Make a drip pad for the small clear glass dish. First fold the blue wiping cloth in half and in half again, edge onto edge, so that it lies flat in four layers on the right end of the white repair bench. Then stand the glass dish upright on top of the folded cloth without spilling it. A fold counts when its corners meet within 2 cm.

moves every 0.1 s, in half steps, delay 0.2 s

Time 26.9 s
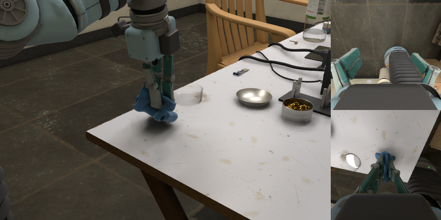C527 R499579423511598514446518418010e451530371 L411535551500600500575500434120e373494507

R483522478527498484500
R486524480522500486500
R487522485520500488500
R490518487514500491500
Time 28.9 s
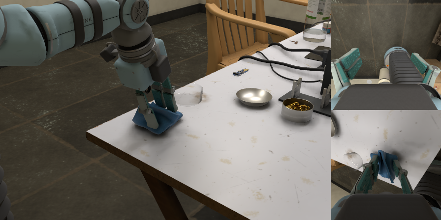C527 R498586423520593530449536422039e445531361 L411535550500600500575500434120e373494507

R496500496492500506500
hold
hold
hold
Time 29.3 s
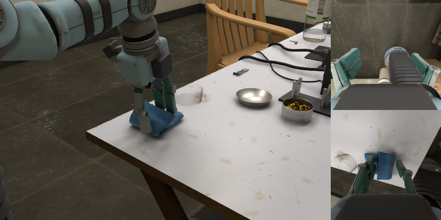C527 R497587421514597521446525420054e447531366 L411535551500600500575500434120e373494507

hold
hold
hold
hold
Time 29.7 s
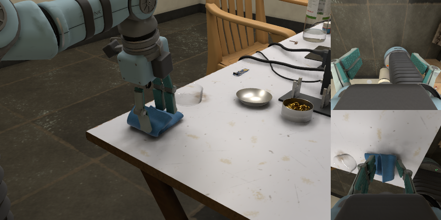C527 R497587421514597520446525419054e447531366 L411535550500600500575500434120e373494507

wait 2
R500502500496500501503
R503504503485500507500
R503508506473500513500
R504508507468502516500
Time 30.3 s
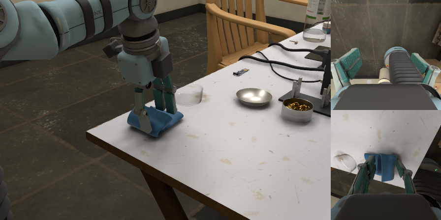C527 R497587421513597519446523419056e447532367 L411535550500600500575500434120e373494507

R503506506470502513487
R496498499490500502500
R490490490510500490490
R491488486515500487490
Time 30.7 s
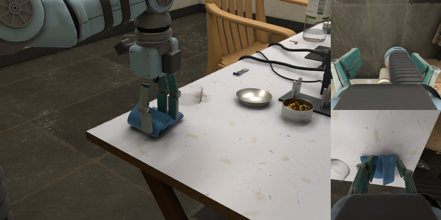C527 R498589422503600499444501417053e450532384 L411535551500600500575500434120e373494507

R491490486513498493490
R493492493504500499490
R496494496496500504490
R499496496492500509490
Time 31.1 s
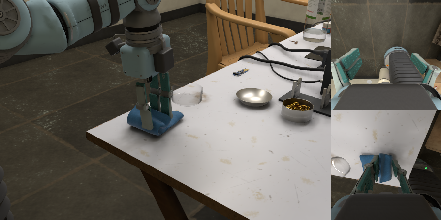C527 R496586420510599507445511417033e448533374 L411535550500600500575500434120e373494507

R499496499492500511490
R500496500493500510491
R500498500494500509493
R500500500497500506500
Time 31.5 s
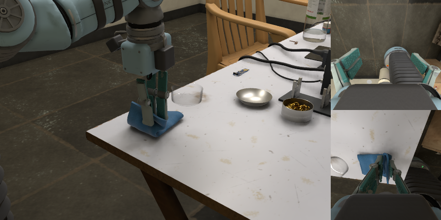C527 R496585419505600503445505417014e449532376 L411535551500600500575500434120e373494507

R501498501497500503500
R504490507493500504500
R509482514487500507500
R513486518485500510490
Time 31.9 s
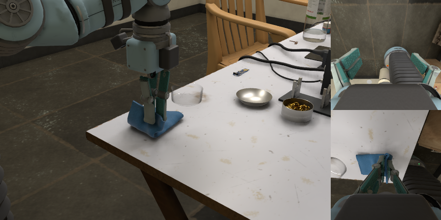C527 R496585419500600499445499417006e451531380 L411535550500600500575500434120e373494507

R513494521486500509500
R506496514490500504500
R501498504
hold
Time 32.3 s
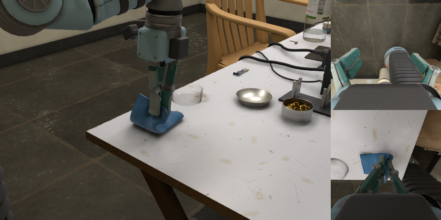C527 R498583423492599490445487417005e455528392 L411535551500600500575500434120e373494507

hold
hold
R499486501501496499500
R497474506503492497500
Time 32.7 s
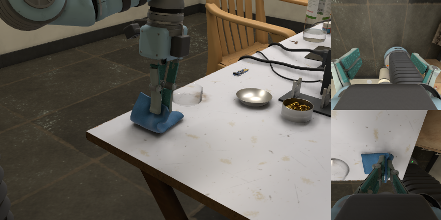C527 R499583423492599488445486418005e455527394 L411535550500600500575500434120e373494507

R502480516500488500500
R507494524494486506500
R512504528492486506500
R510510530493486501500
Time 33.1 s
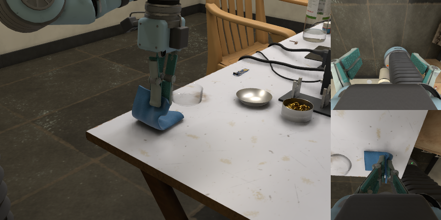C527 R499579425494599489450488415005e455527394 L411535550500600500575500434120e373494507

R510514527496486499500
R509514520497488500500
R503508511499492499500
R501502504
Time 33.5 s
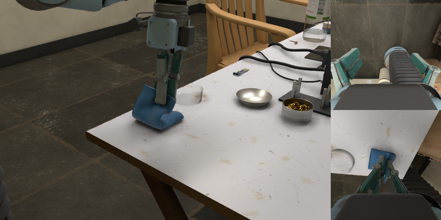C527 R501581431492598483459481411005e457522405 L411535551500600500575500434120e373494507

hold
hold
R501510507507502499500
R502520513514504494500
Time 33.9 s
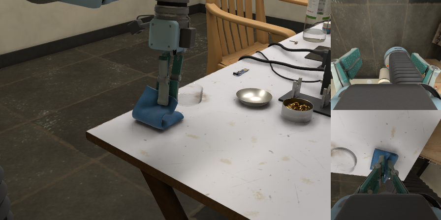C527 R502582432493598482462481410005e457521407 L411535550500600500575500434120e373494507

R500526511520504491500
R499528507524502490500
R500524503523500491500
R499518501518500493512
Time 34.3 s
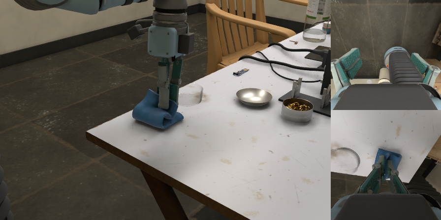C527 R502586434496599490459490409005e455524404 L411535551500600500575500434120e373494507

R501508504515500493500
R504502507514500494522
R504500510513500496500
R504498510513500496515
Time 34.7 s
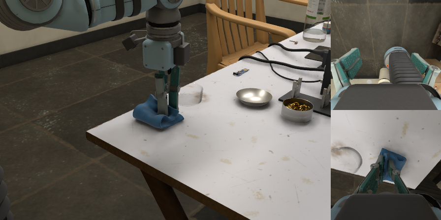C527 R502589435503600504459505409015e453529396 L411535550500600500575500434120e373494507

R504498510513500496500
R504500507510500496500
hold
hold
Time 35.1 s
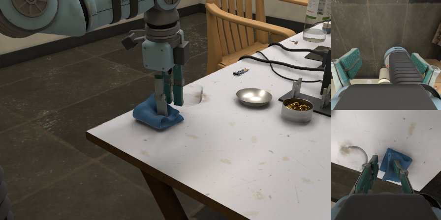C527 R503589437506599513460515410040e452530393 L411535551500600500575500434120e373494507

R500492503
R500480503
R501474501
R500476500
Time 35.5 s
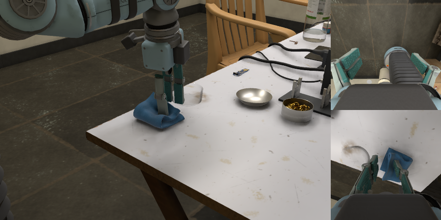C527 R503588438507599515460517410041e452530392 L411535550500600500575500434120e373494507

R500484500
hold
hold
hold
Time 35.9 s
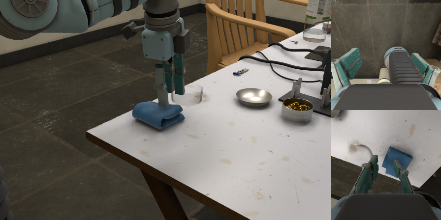C527 R503583438508598515460517410040e452530391 L411535551500600500575500434120e373494507

R499502496496508501509
R496504490492514503527
R493504487487520504500
R491506483484526504536
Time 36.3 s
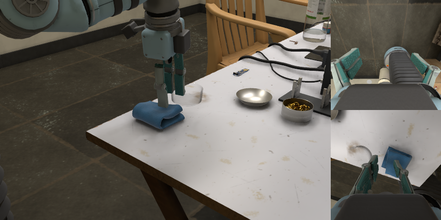C527 R503583438507599513456515411044e453530392 L411535551500600500575500434120e373494507

R490508482482528504500
R491508480482528504521
R491510483483526506500
R491514486484522504507
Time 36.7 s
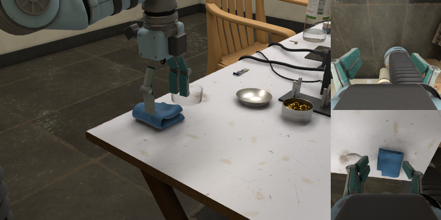C527 R501585434505600500440503420088e452530395 L411535551500600500575500434120e373494507

R494522492489512503500
R494528494493504501500
R490518490496500499500
R487502485
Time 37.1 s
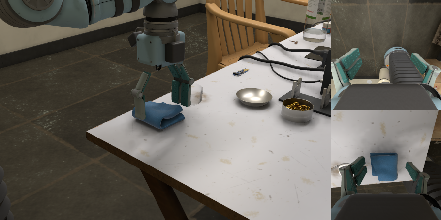C527 R500589431501599490430493429100e452528400 L411535551500600500575500434120e373494507

R486488483501500499500
R484480485504500501500
R484476485506500503500
R484478482506500503500
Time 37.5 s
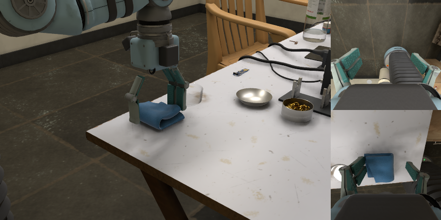C527 R497589428502599489429494429100e450531397 L411535551500600500575500434120e373494507

R481482479509500503500
R477486475509500503497
R470492471509500503500
R464498468510500501488
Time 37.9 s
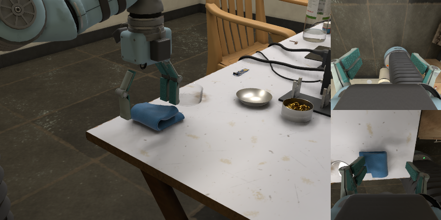C527 R493584424502600495429498429100e449533388 L411535551500600500575500434120e373494507

R460500466510500498500
R457502469508500497490
R459502474507500496500
R466502478506498497500
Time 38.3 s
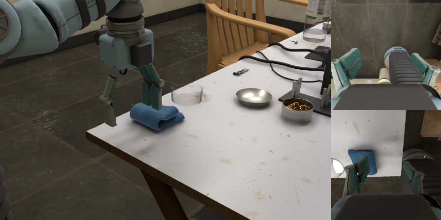C527 R485583417504600502429504429086e445534373 L411535550500600500575500434120e373494507

R479502487504498499500
R493502496501500501500
hold
hold
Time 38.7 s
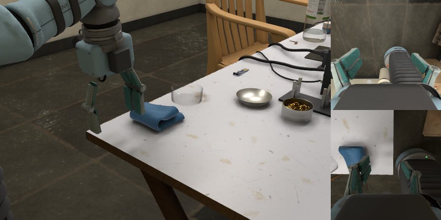C527 R479584414507600506430510429080e441534361 L411535550500600500575500434120e373494507

R519496518496500501504
R539496538492500503512
R556496555487500504500
R564496563484500504509
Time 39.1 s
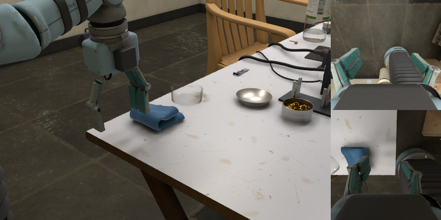C527 R482584416506600504430507429087e442534365 L411535550500600500575500434120e373494507

R557506559486500503500
R544518549489500500500
R521528527491500497500
R500532503
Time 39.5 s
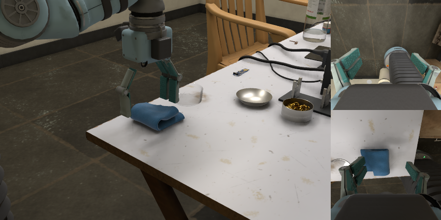C527 R495585428500600493430495429100e449532390 L411535551500600500575500434120e373494507

R486522486
R474506475503500497496
R471498469
R471498469500500500490
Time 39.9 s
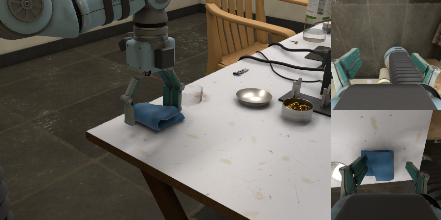C527 R494590429501600491429494429100e449532396 L411535551500600500575500434120e373494507

R470498471
R470498471499500501482
R469496469500500503500
R470496468500500503475
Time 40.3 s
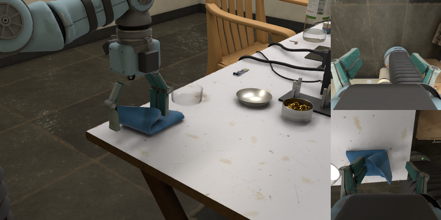C527 R488590422502600491430495429100e444536386 L411535551500600500575500434120e373494507

R469496466500500503500
R470494468503500503493
R479488479508500500500
R490480490514500497497
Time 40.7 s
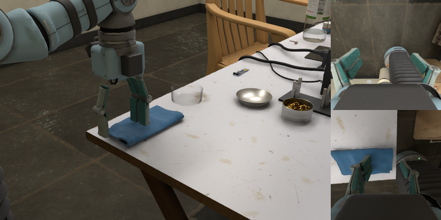C527 R481588415502600492430496429071e441537376 L411535551500600500575500434120e373494507

R499478501517500494500
R503480506517500494500
R503488506
hold
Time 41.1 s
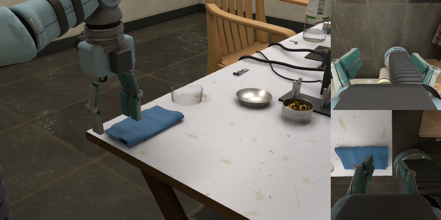C527 R479584414506600503430507429065e440535365 L411535550500600500575500434120e373494507

hold
R500498500
R500500500500500500488
R503508500500498500500
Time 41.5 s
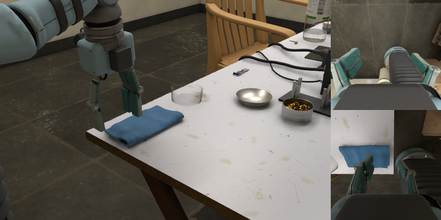C527 R480583414506600506430508429065e441534362 L411535551500600500575500434120e373494507

R506520503500498500477
R507528504500498500500
R507532504501496499500
R504530501
